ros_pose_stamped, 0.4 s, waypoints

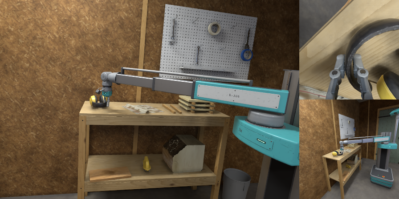R 736 -676 930, -1 0 -100, 80 -60 -1, 10. Camera 760 760 1242, -22 -96 -17, -97 21 8
pose: {position: {x: 0.7355, y: -0.6755, z: 0.9302}, orientation: {x: -0.895, y: -0.446, z: 0.004, w: 0.003}}
gripper: {position: 0.0105}

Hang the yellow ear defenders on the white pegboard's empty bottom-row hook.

pose: {position: {x: 0.7354, y: -0.6748, z: 1.0294}, orientation: {x: -0.895, y: -0.446, z: 0.004, w: -0.002}}
gripper: {position: 0.0001}
